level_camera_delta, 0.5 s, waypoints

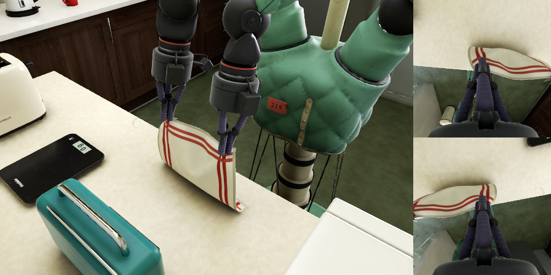R -93 398 585, -17 98 -14, -93 -11 34, 4. L 31 399 470, -13 98 -18, -99 -11 11, 4. Camera 576, -1 62 78, 100 1 0

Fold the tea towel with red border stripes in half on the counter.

R445576441499500501502 L444576440499500501496
